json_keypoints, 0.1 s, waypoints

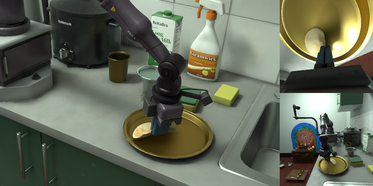R 513 -17 39, -12 9 -99, 76 -64 -15, 2. Camera 806 -708 552, -40 78 -49, 87 49 6
{"arm": {"points": [526.7, -28.2, 157.3, 504.4, -10.1, 40.2, 520.9, -24.0, 37.0]}}

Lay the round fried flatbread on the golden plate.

{"arm": {"points": [531.3, -32.4, 148.8, 509.3, -13.9, 31.7, 527.8, -29.4, 28.3]}}
